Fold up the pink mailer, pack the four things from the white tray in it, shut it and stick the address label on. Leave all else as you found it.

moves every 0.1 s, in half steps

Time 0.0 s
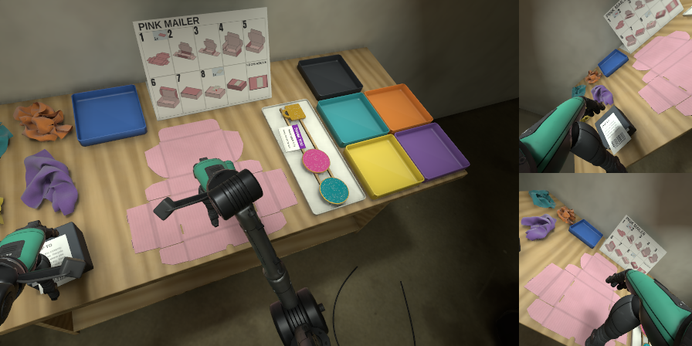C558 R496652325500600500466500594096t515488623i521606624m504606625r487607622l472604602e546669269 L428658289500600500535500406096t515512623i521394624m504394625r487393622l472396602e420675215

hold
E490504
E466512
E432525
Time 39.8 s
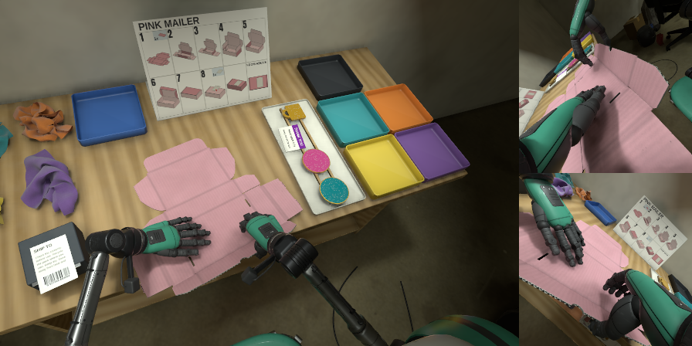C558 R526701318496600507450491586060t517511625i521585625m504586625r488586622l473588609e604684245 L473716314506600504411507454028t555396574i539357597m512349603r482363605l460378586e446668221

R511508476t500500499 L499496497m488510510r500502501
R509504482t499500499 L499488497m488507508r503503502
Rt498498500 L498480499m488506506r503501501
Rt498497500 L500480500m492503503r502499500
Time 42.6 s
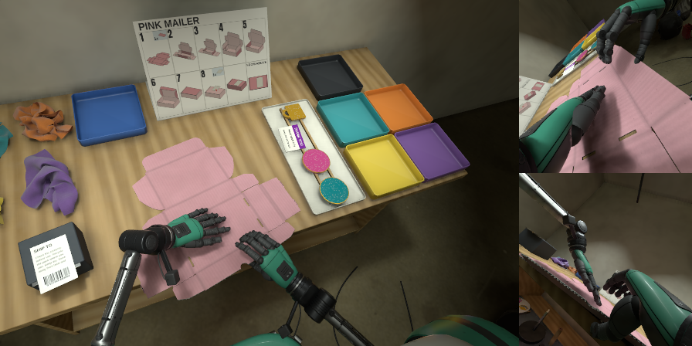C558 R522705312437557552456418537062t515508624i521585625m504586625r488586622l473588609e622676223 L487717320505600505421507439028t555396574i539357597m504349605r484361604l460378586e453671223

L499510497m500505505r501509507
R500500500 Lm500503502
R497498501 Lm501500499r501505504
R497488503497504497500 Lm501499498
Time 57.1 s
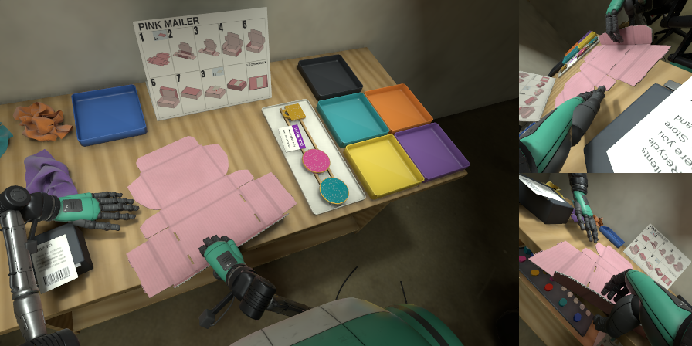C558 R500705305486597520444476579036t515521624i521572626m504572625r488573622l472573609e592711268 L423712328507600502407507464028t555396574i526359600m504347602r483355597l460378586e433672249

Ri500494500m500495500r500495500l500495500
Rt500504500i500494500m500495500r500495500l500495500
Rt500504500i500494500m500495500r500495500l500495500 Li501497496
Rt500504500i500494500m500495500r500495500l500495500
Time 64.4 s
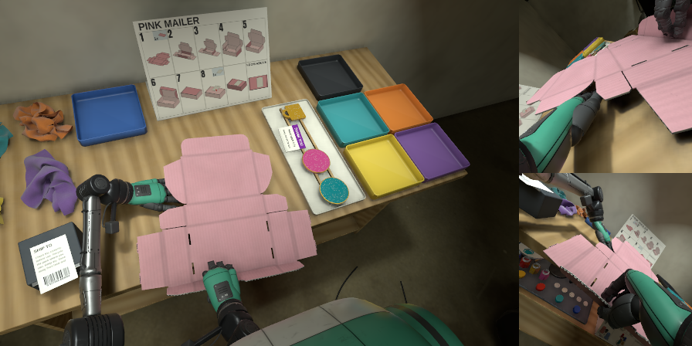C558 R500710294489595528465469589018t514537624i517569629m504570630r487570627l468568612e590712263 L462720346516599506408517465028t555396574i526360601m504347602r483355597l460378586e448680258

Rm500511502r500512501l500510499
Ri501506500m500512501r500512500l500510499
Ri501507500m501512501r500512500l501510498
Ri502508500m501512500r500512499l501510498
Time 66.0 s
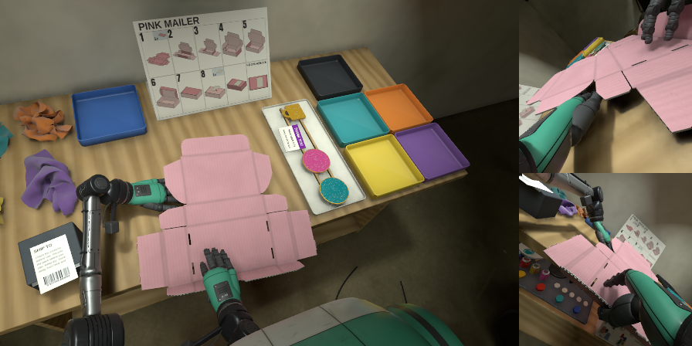C558 R500710294489595528465469589058t514537624i522595627m504626622r485622617l468609599e590712263 L462720346516599506408517465028t555396574i527360601m504347602r483355597l460378586e448680258

Ri500505499m500511494r500505496
Ri499506498m500508495r500506496l500503498
Ri500505499m500507495r499506495l499503498
Ri501505498m500507495l499503497
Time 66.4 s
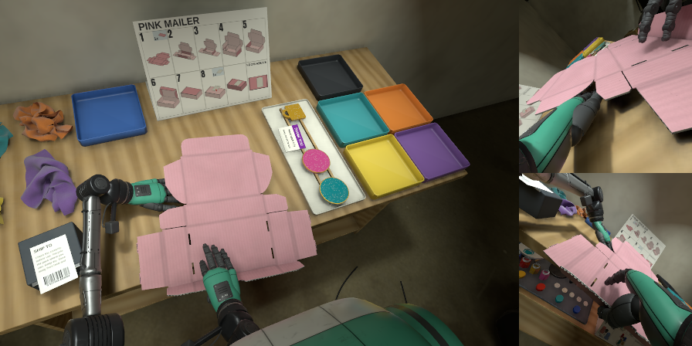C558 R500710294489595528465469589067t514537624i521601626m504638616r485629612l467612597e590712263 L462720346516599506408517465028t555396574i526360601m504347602r483355597l460378586e448680258

Ri501508497m500505496
Ri501508497l499503497
Ri501510496r500501500
Ri501510496l499503498
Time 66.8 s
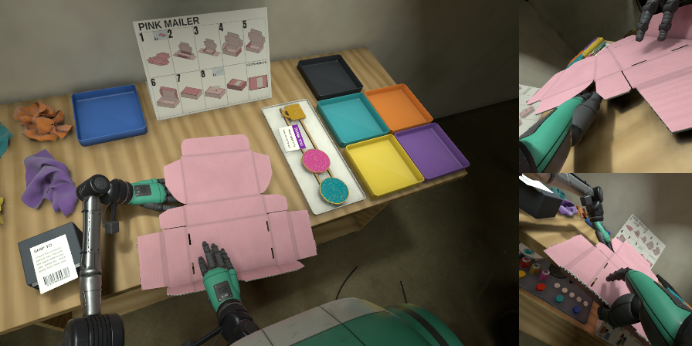C558 R500710294489595528465469589075t514537624i523611622m504643612r484631610l467612597e590712263 L462720346516599506408517465028t555396574i526360601m504347602r483355597l460378586e448680258

Ri501509496
Ri500507496l499503497
Ri500505497l499503497
Ri500504497l499503497
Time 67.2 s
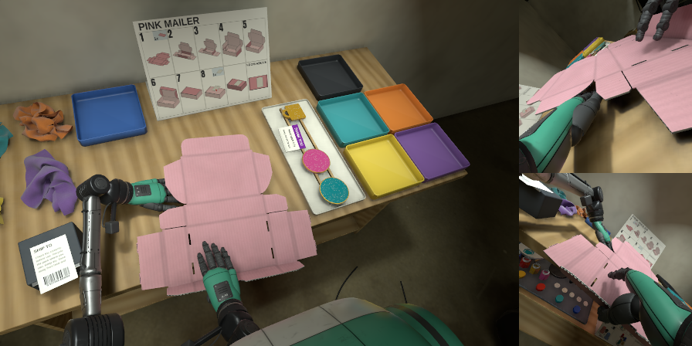C558 R500710294489595528465469589079t514537624i523619618m504643612r484632610l466616593e590712263 L462720346516599506408517465028t555396574i526360601m504347602r483355597l460378586e448680258

hold
Ri500504497
R500500500500502500500
R500506504494508500500
R501512509487512500500
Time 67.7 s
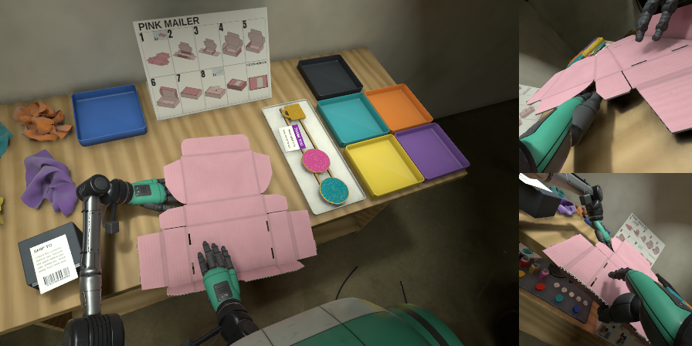C558 R500711294489596527467471590080t514537624i523620618m504643612r484632610l465618592e589712263 L462720346516599506408517465028t555396574i526360601m504347602r483355597l460378586e448680258

R498516512485510499500
R497514514488504498500e488500504
R496508511487500495500 L499500502t501500500
R497502508483500494500 L501502503501502498500
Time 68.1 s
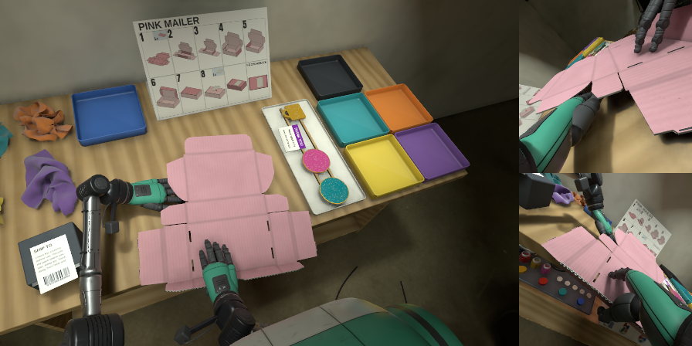C558 R500714296492598518471480594080t514536624i523620618m504643612r484632610l465618592e586712262 L461720346516599506408517465028t555396574i526360601m504347602r483355597l460378586e448680258

R498496506481500493500 L503502503t502501500
R499496504479500492500i501504498 L503500503t499500500
R500496504479500492500i502504498 L500500504501502498500
R500496504480500491500i503504497 L500502506t503500500m501499500
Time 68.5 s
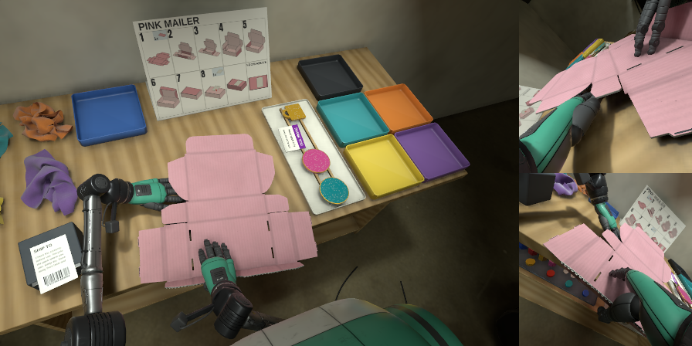C558 R500712296496600506470494595082t514536624i523623616m504643611r484632610l465618592e580712262 L462720347518598506408518466028t555396574i526360601m504347602r483355597l460378586e449679259

R500496506480500491500i503504497m500498501e470492512
R498498506482500491500e475490521 L502502505503500499500t502500500
R499500504483500494500m500497502e483492522 L502500505503502497500t498499500m500502502
R499504502487500495500 L502500505t496498500m500503502
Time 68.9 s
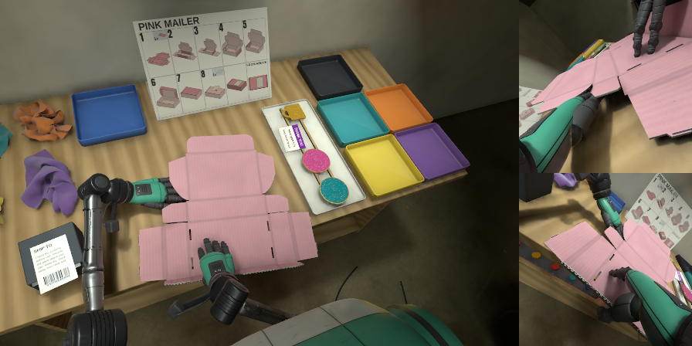C558 R500710296501600495470505595083t514536624i524624615m504644610r484632610l465618592e576710265 L462721348519598507408520467029t558397574i526359601m505347603r483355597l460378586e449678260

R499510502489500496500 Lt497499500m500502501
R499518502i500504497m500498502e500500504 Lt498499500m500498497
R501524503i499504497m501495504 Lt499500500
R501526503491498495500i499504497m501494505 L499500502m500497496
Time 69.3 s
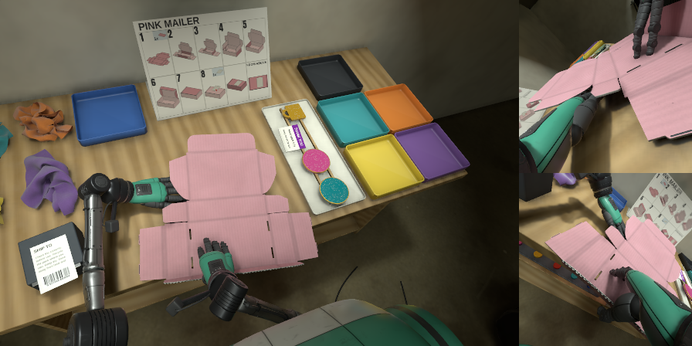C558 R500711297501600494471506595084t514537624i523626613m503645609r484632610l465618592e576710266 L462721348519598507408520468027t555396575i526359601m505348603r483355597l460378586e450678261

R501524503i500504497m502494506 Lt499499499m500498498
Ri501504497m503494505 Lt500499499m500498498
Ri502504497m504493506r501499500
Ri503504497m505490508 Lt501499498
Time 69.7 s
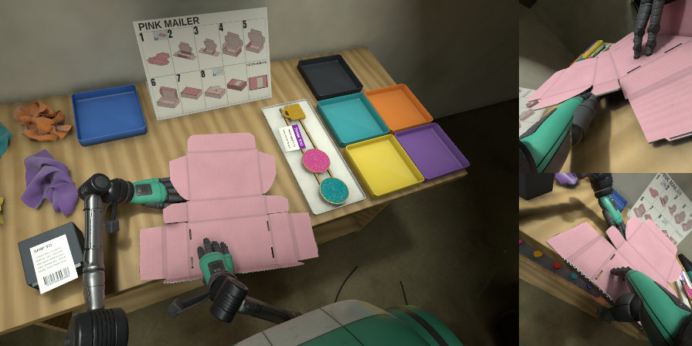C558 R500712296501600495470505595085t514537624i523628612m503646609r484632610l465618592e576710266 L462721348519598507408520468028t555396575i526359600m504346601r483355597l460378586e450678261

Rt496486502i503504497m499500500
Rt494476501i504504497r501499501
Rt496480500i503504497m500499500r500499501 Lt501500498m499500500
Rt495493500i502503497m500498502r500498502 Lt501500498
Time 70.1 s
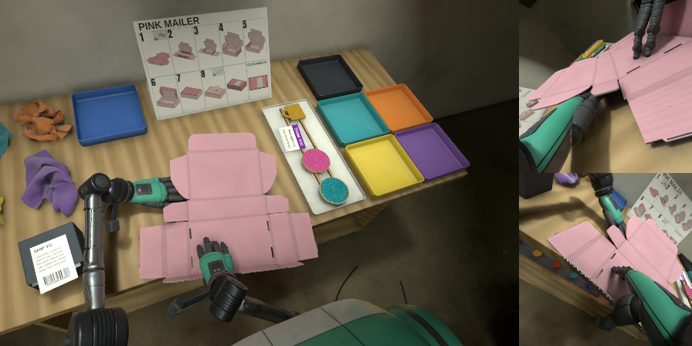C558 R500712297501600495470506595096t509517626i525632609m503648607r485632609l465618592e576710266 L462721348519598507408520468028t554396575i526359600m504346601r483355597l460378586e450678261

Rt492495499i502504497r499497503 Lt502500498m500500501
Rt493495499i501504497r499495504
Rt495497499r499494505 Lt503500499
Rt499497500i498499501m500498502r499493505 Lm501500500
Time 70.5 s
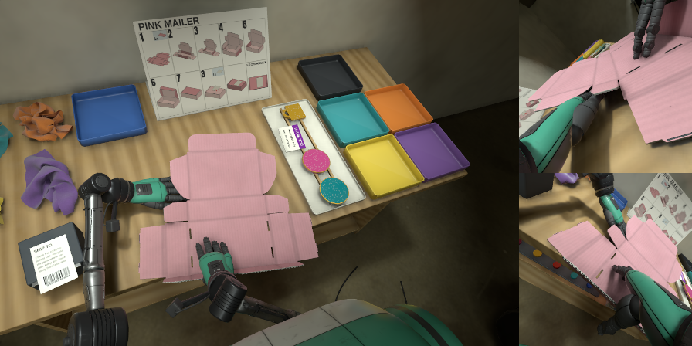C558 R500712297502600495470506595096t502512625i526635606m503648607r484632610l465618592e576710267 L462721348519598507408520468028t554396575i526359600m504346602r483355597l460378586e450678261

Rt500497500i498498502 Lt502499498
Rt499497500i499497502m501499501 Lt503500498
Rt498497499i499497502 Lm501499499
Rt498497500i499495504 Lm501500499
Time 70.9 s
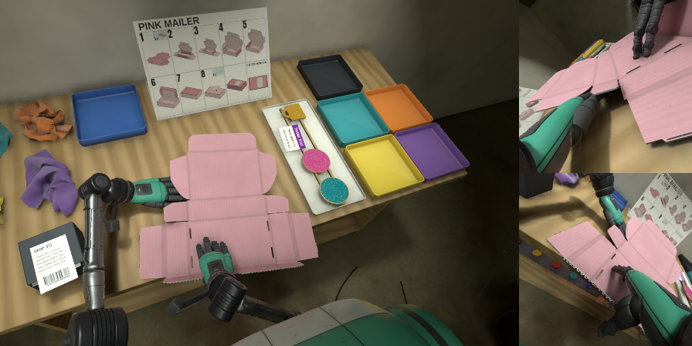C558 R499712297502600495470506595096t500508625i525633608m503647607r484631610l465618592e576710267 L462721348519598507408520467028t554396575i526359600m504346602r483355597l460378586e450678261

Ri499493505 Lt504500498m501499498
Rt500497499i500495504r500495503 Lm500498497
Rt500497499i500494504 Lt504501498m500499498
R502520501t500497499i500496503 Lt505501498m499500499
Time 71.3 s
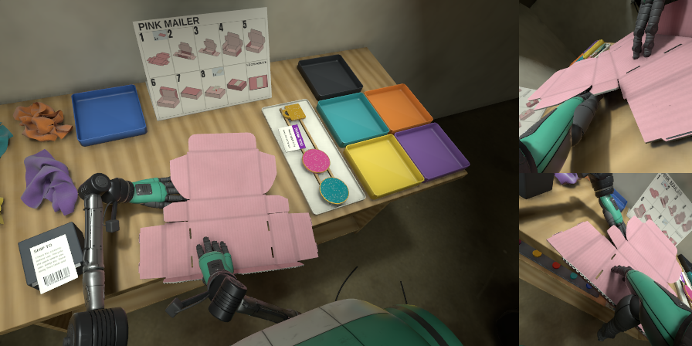C558 R499712297502600495470505595096t500505624i524632609m503647607r484631610l465618592e576710267 L462721348519598507408520467028t554395574i526359600m505346601r483355597l460378586e450678261

R503522499t499497499
R503526499t499497499 L504498506m499501500
R502528501t499497499i500496503 L510498514499498497500
Rt500497499i500496503 L518496520
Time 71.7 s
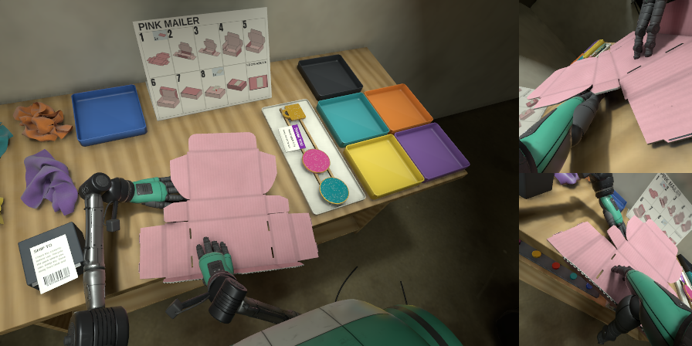C558 R499712297501600496470504595096t499501623i524632608m502648607r484632609l465618592e577710266 L463721349519598507408520467028t557397574i526359600m505348602r483355597l460378586e450678262

R504526501t500497500r500496503 L525496518500498500500i500497496m499499499
Rt500497500i502496503 L527494514t501499498m500498498
R501524498t499497500 L526494510i500498497
Rt499497499i504496503 L524490505t500498497
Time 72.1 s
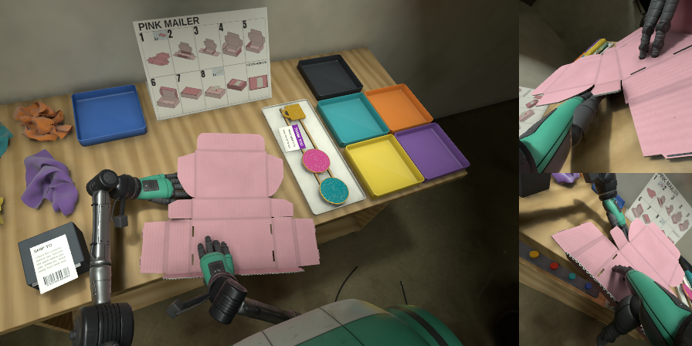C558 R500713297501600497472503596096t498498623i523634607m500649606r482632609l465618592e577710266 L467721352519598507408520466030t558398576i526359600m504347601r483355597l460378586e452677263

Ri505496503m503498502 L520488499499502502500t501498496m500500501
Ri506496504m502498502r501497502 L513484494499506504500
Rt500499500 L511482493498508506500m500500501
Rt500499500i506496504 L510482495497508503500
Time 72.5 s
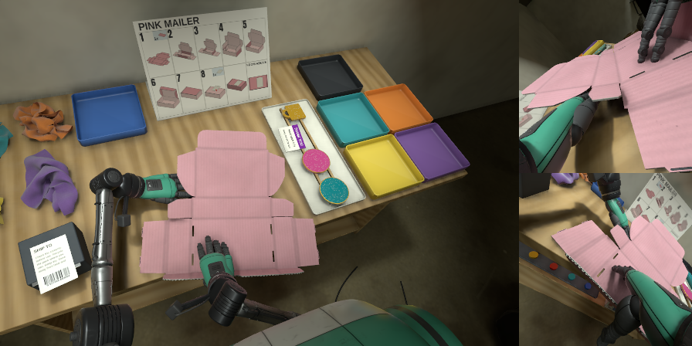C558 R500712297501600498472503596096t498496622i525634607m500649605r482633608l465618592e577710266 L469719351517598506407518469028t553396576i526360601m504347602r483355597l460378586e452678263

Ri505493506 Lt505499496
Rt500501500i504495504
Rt500501500 L506496502t505499495
Rt499500500m502499502 Lt509501495
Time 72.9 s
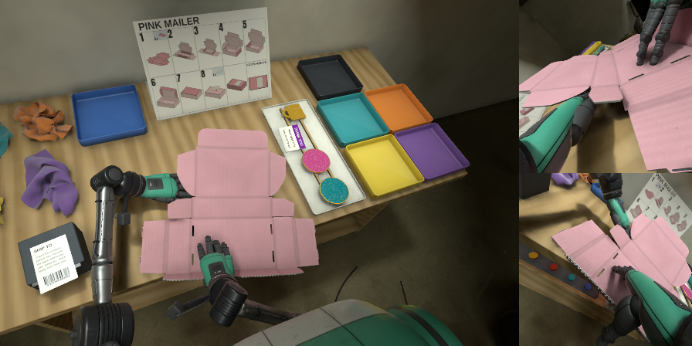C558 R500712297500600498472502596096t498496622i525634607m500649605r482633608l465618592e577710266 L469718350516599505406517470028t552396577i526360601m504347602r483355597l460378586e452677263

R499528502t500499500 Lt509501494
R499530502 L502496501t507500494
R501534503t501501500m502498502r501497503 Lt508499493
R501536503t500501500 L500496500t507499493
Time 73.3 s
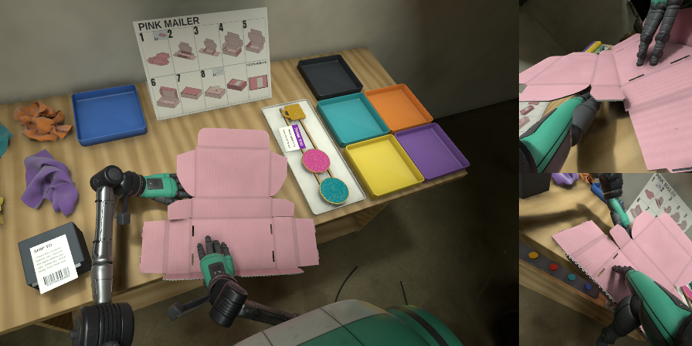C558 R500713297500600498472502596096t498495622i525635607m500650604r482634608l465618592e578710266 L469718350516599505406517470028t553396576i526360601m504347602r483355597l460378586e452677263

R499536502m501499501 L501496503t506499493
R499538504t500499500i503495504r500498502 L500496504t508500494
R500538504 Lt509501494
R500540504t500499500 Lt510501494
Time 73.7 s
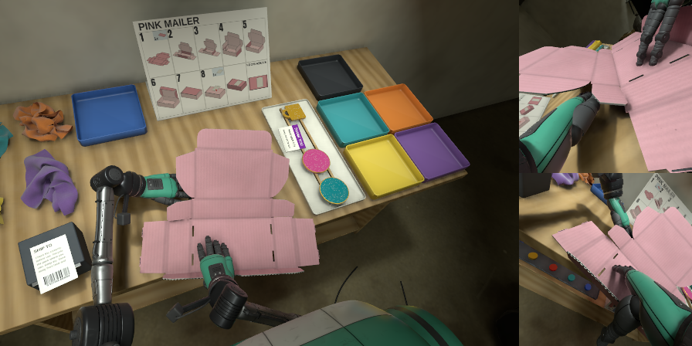C558 R500714297500600499472501596096t498495622i525636606m500651604r482635607l465618592e578711266 L469718350515599505406516470028t556396574i526360601m504347602r483355597l460378586e452677264

hold
Rt500501500r501496503 Lt510501495
Ri503495504r500498502 Lt509501496
Lt505501497
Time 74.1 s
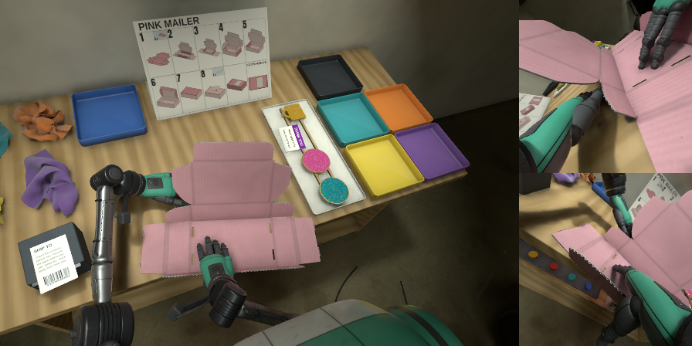C558 R500715297501600499472502596096t498495622i525636605m500650604r482636606l465618592e579711266 L469717350516599505406516470028t559396572i526360601m504347602r483355597l460378586e452677264

L499500502t502499496
Rt500499500
R501528503 Lt503501498
Ri502495505 Lt504502500
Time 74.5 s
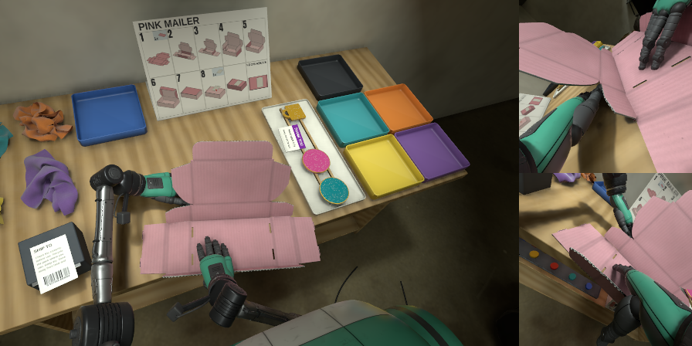C558 R500715297501600498471502596096t498495622i525637604m500651603r482637605l465618592e579711265 L469717350516599505406517470026t556394570i526360601m504347602r483355597l460378586e452677264

Rt500501500r500498502 L499502502500502500500t504502501
Rm501498502 L500500500500504500500t506503501
L503500497t505502500
L507498494500508500500t504502500
